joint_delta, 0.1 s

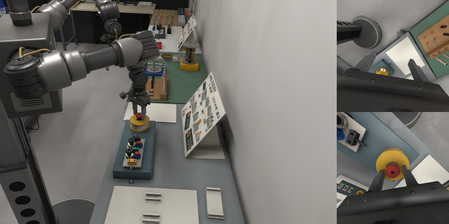R joints 97 -11 -124 89 -55 8 -19, 462 34 979, 0 0 -100, -48 88 0, 49. L joints 124 43 -126 134 -65 10 -75, 399 294 1137, 0 0 -100, 95 32 0, 90. Torso joints 880. Camera 211 -1031 1705, 30 78 -54, 94 -33 4

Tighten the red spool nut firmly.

R500500500500500500245500 L499500500500500498500500 T501
